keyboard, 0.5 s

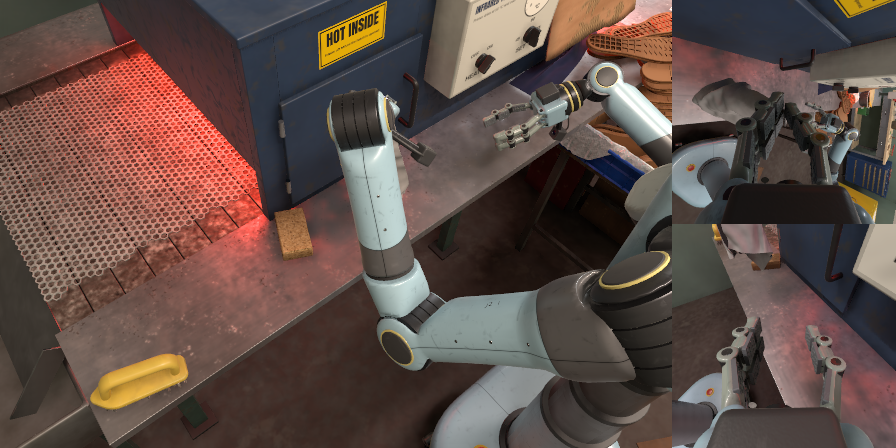R 325 788 813, -90 38 -22, -22 4 98, 50. L 74 609 664, 20 65 73, 57 -69 45, 2. Camera 934, 0 81 59, 100 0 0

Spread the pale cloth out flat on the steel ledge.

R> a32 r7 s13 k2 q11 j10 x3 L> d42 f1 w38 i2 e2 l3 x2
